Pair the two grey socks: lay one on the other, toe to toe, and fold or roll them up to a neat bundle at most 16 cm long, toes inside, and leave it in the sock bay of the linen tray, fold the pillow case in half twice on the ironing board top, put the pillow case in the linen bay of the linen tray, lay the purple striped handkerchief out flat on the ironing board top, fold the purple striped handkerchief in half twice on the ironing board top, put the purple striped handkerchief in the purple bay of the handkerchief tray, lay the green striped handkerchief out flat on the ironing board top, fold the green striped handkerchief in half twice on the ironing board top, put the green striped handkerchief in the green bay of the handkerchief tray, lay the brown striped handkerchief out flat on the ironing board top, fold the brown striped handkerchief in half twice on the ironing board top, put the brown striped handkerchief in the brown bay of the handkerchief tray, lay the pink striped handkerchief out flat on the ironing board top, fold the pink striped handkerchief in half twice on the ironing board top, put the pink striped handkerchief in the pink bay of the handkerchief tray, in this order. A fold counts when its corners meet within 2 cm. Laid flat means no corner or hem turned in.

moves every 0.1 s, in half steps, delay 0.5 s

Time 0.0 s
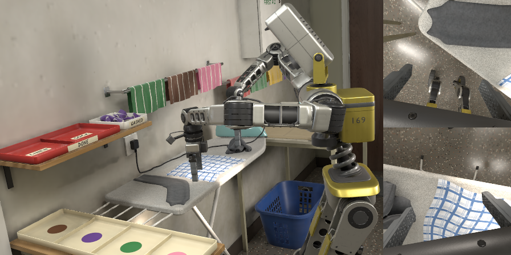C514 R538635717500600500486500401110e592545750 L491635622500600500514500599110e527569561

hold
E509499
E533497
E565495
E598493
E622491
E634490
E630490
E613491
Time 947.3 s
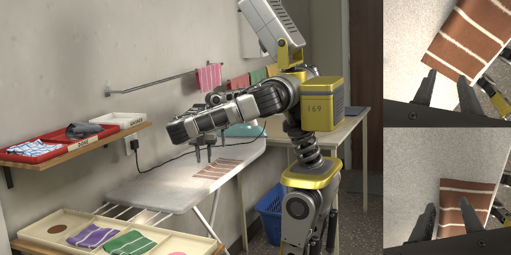C514 R516641726502600494599497484039e583585751 L500643680497600506599504485035e482589607

R492500484494466499496 L524498508506466501500
R490500485494468499500 L524500508506468501500
R489500486496468500500 L525502510506468501500
R490502488496468500500 L523502509506468501500
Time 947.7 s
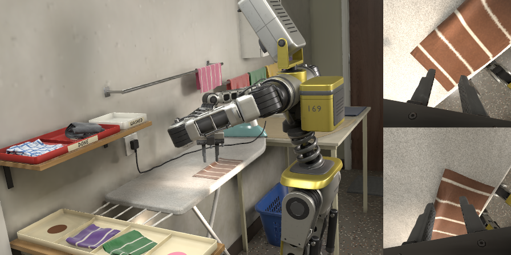C514 R514640722505600492599496510042e579585749 L507642681494599510599505510039e483591609

R490502485494466499500e480492491 L521502510506468501500
R490502485496466498500 L520504513506466501500
R489502483497468499500 L521508515506466501500
R491502482496468500505 L520510516506468501500
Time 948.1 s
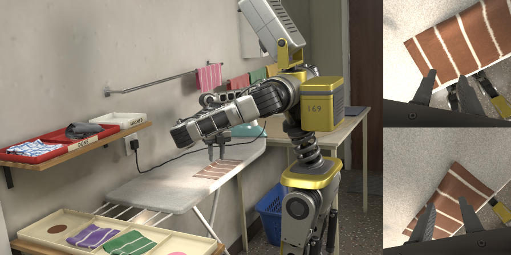C514 R511640719508599489593496535038e576585747 L512642683490599512593505536036e485594612

R490502480494466499500 L521510515506468501500
R489504479494466499497 L521512515507466500500e519512521
R484502475496468500500 L524516518506466501500
R480504473496470500500 L527522520506470501500
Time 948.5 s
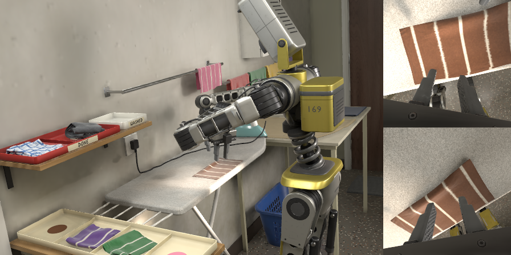C514 R509641715512599489581497558038e571584745 L517643686486598513581504558036e488597617

R482504476497478499500 L521524517504478500500
R488504482499486498500 L512522511503486501500
R493502490 L506514506
L504504502
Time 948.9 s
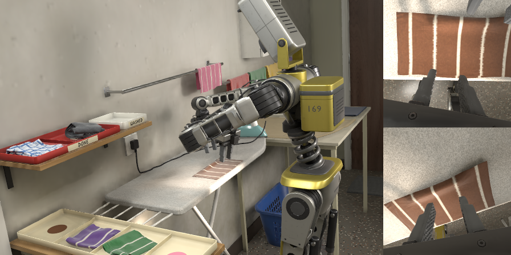C514 R506641710515598488564499577040e566584741 L522646689482597513563501577036e492601622

hold
hold
L498504501
L498510504
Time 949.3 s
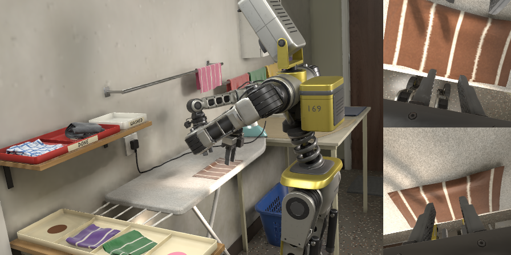C514 R504642706518598489554500584040e562585737 L525650692480597513554500584036e496604625

L498516504
L499516506
L499514506
L499510503
hold
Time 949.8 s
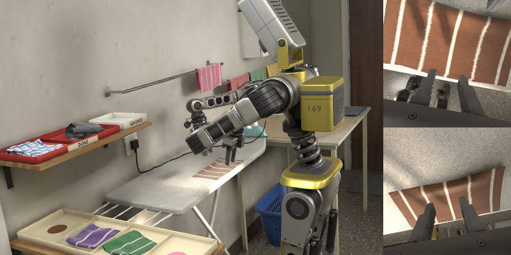C514 R504642706517598489554500584040e562585737 L525651692480597513554500584036e496604625

hold
hold
L500502500
L500506500500498500500
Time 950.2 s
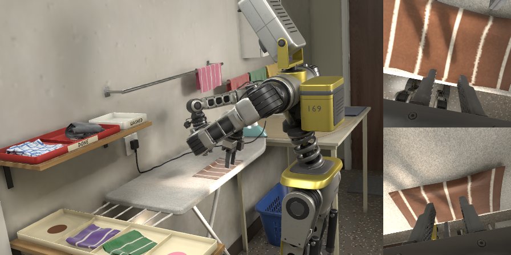C514 R504642706517598489554500584040e562585737 L525654693480597513554500584036e497606625

L502510499
L502508499
L500506500
L501506502
L501506502
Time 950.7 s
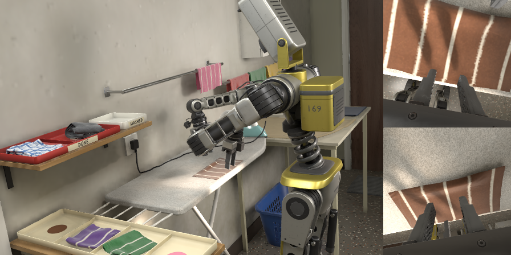C514 R504642706517598489554500584040e562585737 L525655693480597513553500585036e497606625

L500500500
L500498500
hold
hold
